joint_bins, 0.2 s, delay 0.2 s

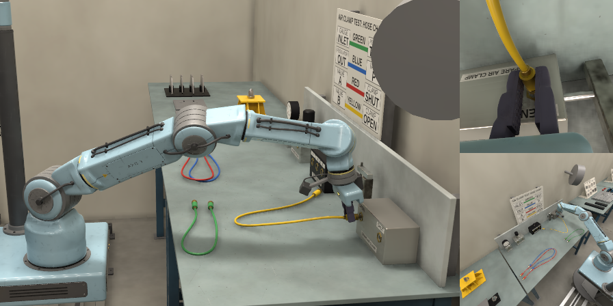R joints 24 58 28 45 -46 80 -27, 767 -169 921, 23 -1 -97, 0 100 -1, 13. Torso joints 429. Base. Camera 248 -1554 1519, 15 94 -30, 99 -16 2

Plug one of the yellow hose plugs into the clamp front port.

124 134 126 115 126 136 122 0 128 128 128 128
